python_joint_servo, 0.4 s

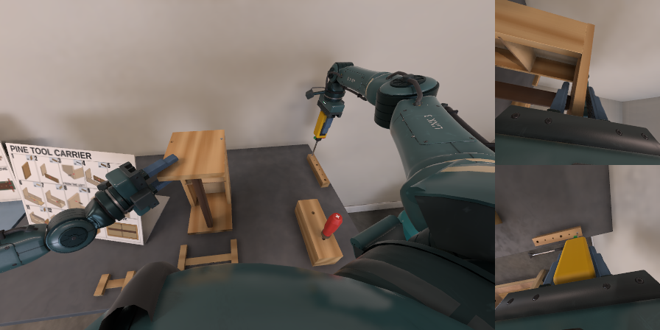R joints 92 49 -111 28 -72 82 -93, 532 -588 192, 0 0 -100, 94 -34 0, 42. L joints 82 48 -110 118 95 22 -111, 451 -6 291, 41 -91 0, 0 0 100, 32. Torso joints 482. Base. Head -26 45. Camera 103 -35 592, 64 -31 -70, -44 -90 0
right.servo_j([1.602, 0.862, -1.943, 0.481, -1.250, 1.432, -1.630])
right.gripper.move(0.042)
left.servo_j([1.433, 0.837, -1.920, 2.053, 1.663, 0.377, -1.942])
left.gripper.move(0.032)
torso.move(0.482)
base.move(0.000, 0.000, 0.000)
head.move(-0.450, 0.781)

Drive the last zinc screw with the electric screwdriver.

right.servo_j([1.613, 0.870, -1.945, 0.497, -1.256, 1.435, -1.622])
right.gripper.move(0.032)
left.servo_j([1.433, 0.838, -1.921, 2.055, 1.662, 0.377, -1.942])
head.move(-0.449, 0.781)
